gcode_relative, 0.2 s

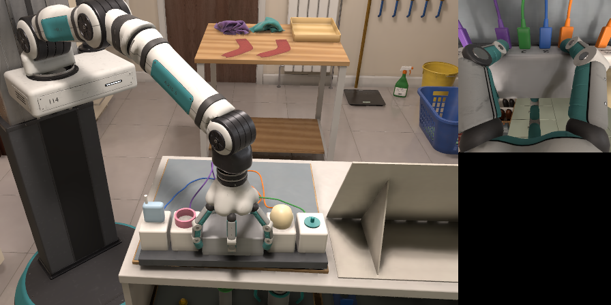R 785 51 921, 0 1 -100, 99 -14 0, 102, tips 0 -75 146, 72 -24 147, 44 60 147, -17 23 147, -69 -22 147. Base. Camera 1299 -414 1560, -63 56 -53, 67 75 0

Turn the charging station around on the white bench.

G91 G1 X0.0 Y0.0 Z0.0 A0.0 B0.0 C0.0 S87.2
M100 (index) 1.0 1.1 0.3
M100 (middle) -1.2 0.3 -1.0
